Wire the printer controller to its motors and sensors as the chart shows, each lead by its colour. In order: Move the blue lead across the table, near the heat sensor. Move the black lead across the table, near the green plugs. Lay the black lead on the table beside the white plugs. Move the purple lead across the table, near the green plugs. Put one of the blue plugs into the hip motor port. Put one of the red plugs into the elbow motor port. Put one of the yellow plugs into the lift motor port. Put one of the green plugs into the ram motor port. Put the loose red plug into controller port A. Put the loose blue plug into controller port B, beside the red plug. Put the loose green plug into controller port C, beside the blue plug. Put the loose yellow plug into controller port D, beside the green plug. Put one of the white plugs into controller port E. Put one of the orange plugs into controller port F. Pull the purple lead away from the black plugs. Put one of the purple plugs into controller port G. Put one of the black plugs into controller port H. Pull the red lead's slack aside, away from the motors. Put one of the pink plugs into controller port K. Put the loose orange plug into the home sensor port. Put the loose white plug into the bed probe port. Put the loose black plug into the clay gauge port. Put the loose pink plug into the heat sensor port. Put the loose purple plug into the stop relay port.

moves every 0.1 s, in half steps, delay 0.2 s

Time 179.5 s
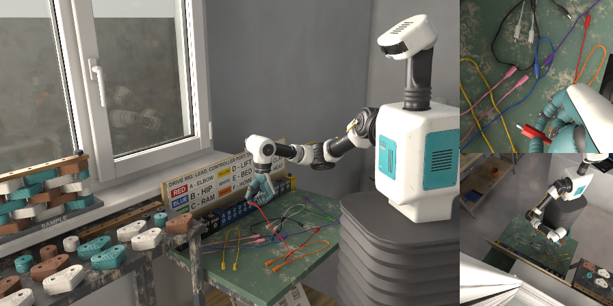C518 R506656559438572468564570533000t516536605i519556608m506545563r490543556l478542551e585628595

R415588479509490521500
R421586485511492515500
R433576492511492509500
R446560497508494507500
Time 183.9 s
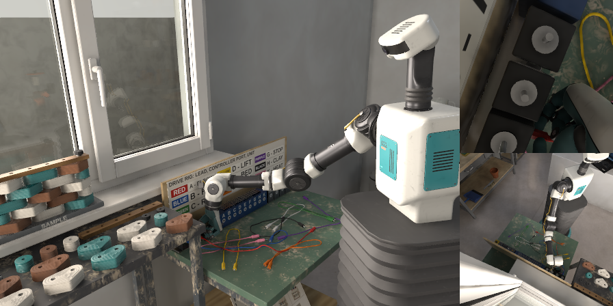C518 R461690569434566464555575536000t513536605i519557608m506545562r490543556l478542551e558629570

R508496496506490508500
Ri504480485
R504496498t504516491i503484489r500500499
Rt503511493i502488492m500500499l500500499
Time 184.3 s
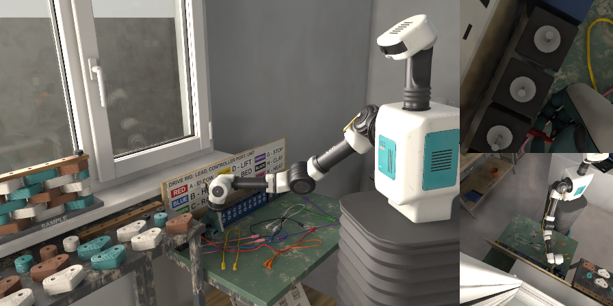C518 R461690569432564463547576544000t515536605i519556608m506545562r490543556l478542551e561632572

Rt503510494i502489493
Rt502508495i501490494
Rm500500501l500500501
Rt502510494
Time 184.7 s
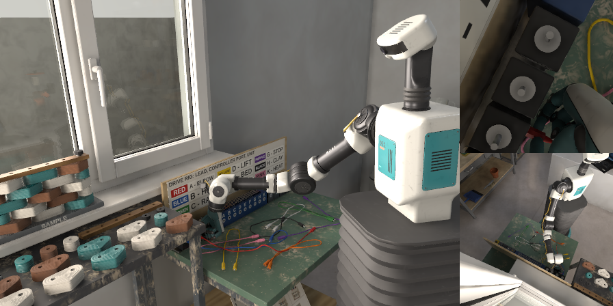C518 R461690569432564463547576544000t516536605i519557608m507545561r490543555l478542550e561632572

Rt502512493i503487492r500500501l501500501
Rt502515492i503485490
Rt503516491i504484489
Rt503518489i504482487
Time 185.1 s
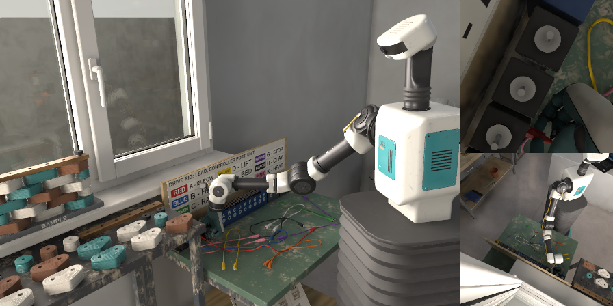C518 R461690569432564463547576544001t516535605i519557608m506545562r490543556l478542551e561632572

Rt503520487i504480485
hold
Rt503521486
hold
